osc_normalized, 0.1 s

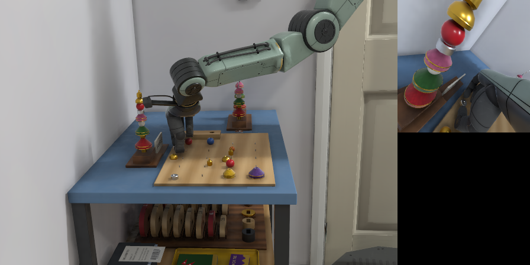R 659 232 769, 3 -6 -100, 42 -90 7, 12, tips 22 34 129, 23 78 131, 8 52 90, -13 48 80. Base. Camera 276 1308 1155, 27 -92 -29, -96 -27 -4

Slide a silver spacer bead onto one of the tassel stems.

[0.000, 0.000, 0.000, 0.000, 0.000, 0.000, 0.91, 0.000, 0.009, 0.000, 0.000, -0.010, 0.000, 0.000, 0.000, 0.000, 0.000, 0.000, 0.000, 0.000, 0.000, 0.000]
